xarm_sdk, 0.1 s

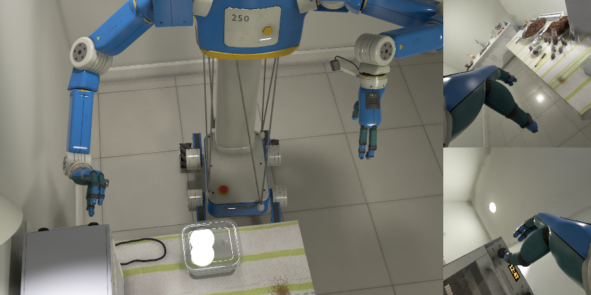R 578 -445 306, 100 8 -1, -3 42 91, 42, tips 15 19 124, 21 75 125, 4 75 125. L 517 229 487, 0 0 -100, -100 0 0, 96, tips 15 12 123, 21 -106 124, 4 -106 125. Base. Camera 1388 -198 1726, -57 6 -82, 7 100 2
right.set_servo_cartesian([578.2, -445.2, 306.0, 90.4, 24.7, 94.6])
right.set_gripper_position(369)
right.move_thumb(15.3, 18.6, 124.1)
right.move_index(21.1, 75.3, 125.1)
right.move_middle(3.8, 75.3, 125.4)
left.set_servo_cartesian([517.1, 229.2, 487.1, 179.9, 0.0, -90.0])
left.set_gripper_position(850)
left.move_thumb(15.2, 11.9, 123.1)
left.move_index(21.2, -105.6, 124.3)
left.move_middle(4.1, -106.2, 125.3)
base.move(0.0, 0.0, 0.0)

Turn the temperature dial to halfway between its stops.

right.set_servo_cartesian([563.3, -446.4, 306.3, 90.3, 24.7, 94.5])
right.set_gripper_position(777)
right.move_thumb(15.3, -7.1, 124.1)
right.move_index(21.1, 101.1, 125.2)
right.move_middle(3.7, 100.1, 125.9)
left.set_servo_cartesian([516.7, 229.1, 487.2, 179.9, 0.0, -90.0])
